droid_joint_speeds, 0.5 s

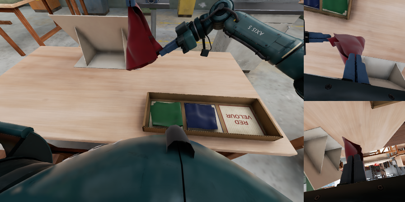R joints 85 22 -75 73 -59 64 128, 539 46 203, -7 80 -60, -100 -8 0, 2. L joints 130 20 -109 61 124 -105 43, 516 148 360, 0 0 -100, -7 100 0, 2. Torso joints 360. Base. Head 10 52. Camera 103 13 441, 61 11 -79, 17 -98 0

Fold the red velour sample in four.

[0.22, -0.04, -0.10, -0.07, -0.08, 0.23, 0.13, 0.97, -0.05, 0.04, 0.04, 0.06, -0.06, 0.02, -0.50, 0.97, 0.000, 0.000, 0.000, 0.000, 0.00, 0.00]
